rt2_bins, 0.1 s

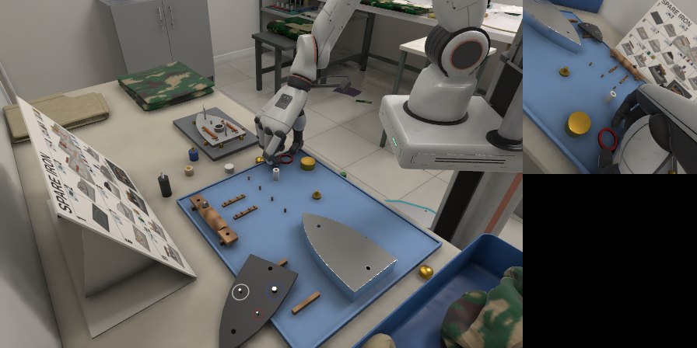R 481 140 7, 0 0 -100, 60 80 0, 27, tips 24 33 155, 23 100 156, 9 62 106, -14 57 94, -30 55 84. Base. Camera 475 902 551, 7 -79 -61, -100 -8 -2

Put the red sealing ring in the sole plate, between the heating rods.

0 128 128 128 128 128 128 222 128 128 128 128 128 128 128 128 128 128 128 128 128 128 128 128 128 128
